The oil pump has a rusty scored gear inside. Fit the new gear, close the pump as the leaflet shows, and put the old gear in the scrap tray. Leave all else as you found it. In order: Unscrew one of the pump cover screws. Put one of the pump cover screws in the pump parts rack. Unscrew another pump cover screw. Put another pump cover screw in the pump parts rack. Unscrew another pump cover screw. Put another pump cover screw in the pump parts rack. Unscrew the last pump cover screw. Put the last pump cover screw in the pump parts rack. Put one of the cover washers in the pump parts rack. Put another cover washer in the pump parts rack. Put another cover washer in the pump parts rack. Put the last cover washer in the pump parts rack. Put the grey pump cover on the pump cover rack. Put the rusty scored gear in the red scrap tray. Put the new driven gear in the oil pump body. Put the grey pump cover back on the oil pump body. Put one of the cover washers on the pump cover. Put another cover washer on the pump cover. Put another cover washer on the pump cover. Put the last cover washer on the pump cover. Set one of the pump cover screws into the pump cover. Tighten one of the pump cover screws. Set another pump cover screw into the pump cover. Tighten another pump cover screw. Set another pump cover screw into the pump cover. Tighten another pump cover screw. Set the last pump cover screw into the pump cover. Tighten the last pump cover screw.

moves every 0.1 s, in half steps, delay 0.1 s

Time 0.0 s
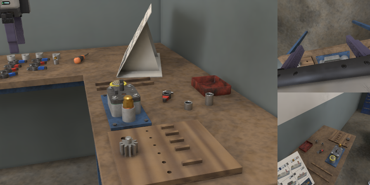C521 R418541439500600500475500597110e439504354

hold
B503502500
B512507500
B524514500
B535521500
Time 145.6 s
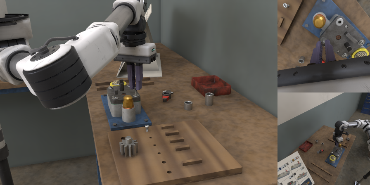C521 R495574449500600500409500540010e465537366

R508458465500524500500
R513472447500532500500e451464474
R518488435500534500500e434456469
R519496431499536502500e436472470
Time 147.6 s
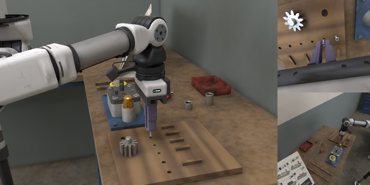C521 R504586408500600500475500597010e435538351

hold
R500502500
R500504500
R500506500
R500506500
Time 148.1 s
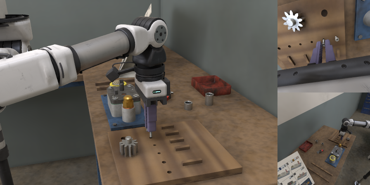C521 R504587408500600500474500597010e435538351

R500506500
R500506500
hold
hold
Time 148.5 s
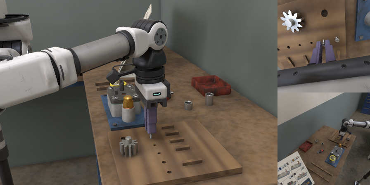C521 R504588408500600500474500597010e435539351

hold
R500502500
R500506500
R500510500
R500510500
hold
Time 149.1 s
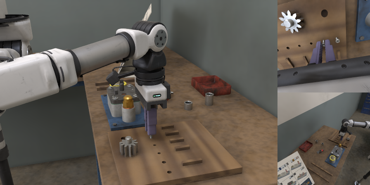C521 R504589408500600500474500597010e435540351

hold
hold
R500500500500500500515
R500500500500500500508
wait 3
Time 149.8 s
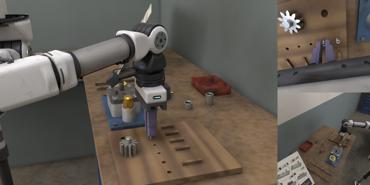C521 R504590408500600500474500597010e435540351

hold
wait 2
R500492500
R500484500
R500472500
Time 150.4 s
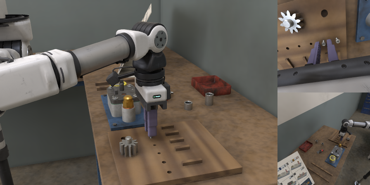C521 R504588408500600500475500597018e435539351

R500462500500504500500
R499452502500520500500
R498446506500540500500
R497446512500566500500
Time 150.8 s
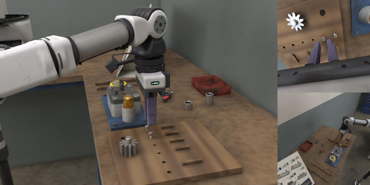C521 R504579409500600500489500599018e435533351

R496450522500588500500
R493458533500600500500
R490466543500602500500
R487476548500602500500
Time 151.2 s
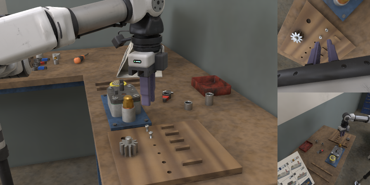C521 R503570414500600500546500589018e436525353

R484484551500602500500
R482492555502602501500e518468517
R484494556502602501500e532498511
R486496556502602501500e536500514
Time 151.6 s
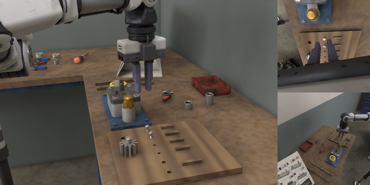C521 R500567425500600500594500534018e439514358

R486496556500604500500e536494518
R486496556500604500500e541502518
R486498556500602500500e545508519
R487500554500602500500e542504520
